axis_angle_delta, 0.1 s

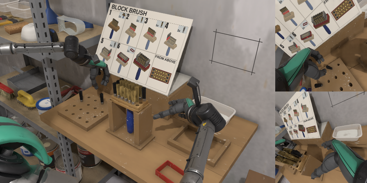R 615 -165 147, -19 86 -47, 98 12 -17, 96, tips 15 -12 123, 21 106 124, 4 106 125, -13 107 122, -28 104 102. L 635 167 118, 0 0 -100, -100 0 0, 26, tips 15 -26 124, 24 -67 125, 6 -67 125, -10 -40 66, -22 -39 59. Base. Camera -27 -575 692, 66 54 -53, 63 -78 -1

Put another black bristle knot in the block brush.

right position: 0.0 0.0 0.0; thumb: 0.0 0.0 0.0; index: 0.0 0.0 0.0; middle: 0.0 0.0 0.0; ring: 0.0 0.0 0.0; little: 0.0 0.0 0.0
left position: 0.2 0.1 -2.6; rotation: 0.01 -0.99 0.10 0.2; gripper: 2.6; thumb: 0.0 0.0 0.0; index: 0.0 0.0 0.0; middle: 0.0 0.0 0.0; ring: 0.0 -0.1 -0.1; little: 0.0 0.0 -0.1
base: 0.0 0.0 0.0
